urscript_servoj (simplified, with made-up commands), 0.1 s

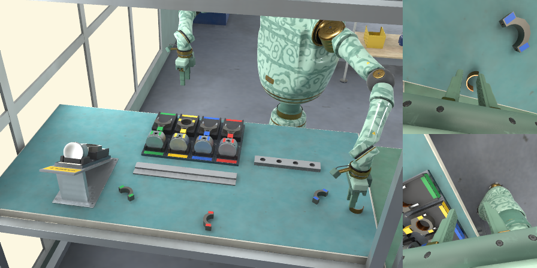R joints 88 40 -94 97 115 -99 -42, 480 -193 161, -1 0 -100, -77 -64 0, 50. L joints 59 81 -85 54 125 -74 -46, 324 699 60, 0 0 -100, -59 -81 0, 27. Torso joints 399. Base. Camera 1380 1442 1152, -43 -70 -57, -86 51 1
right: servoj([1.5392, 0.6952, -1.6422, 1.6942, 2.0083, -1.7357, -0.7246])
right: rq_move(138)
left: servoj([1.0242, 1.4090, -1.4806, 0.9481, 2.1780, -1.2843, -0.7966])
left: rq_move(193)
set_torso([0.399])
set_base([0.000, 0.000, 0.0000])

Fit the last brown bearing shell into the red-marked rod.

left: servoj([0.9882, 1.4078, -1.4851, 0.9243, 2.1972, -1.2486, -0.8650])
left: rq_move(216)
set_base([0.000, 0.000, -0.0001])
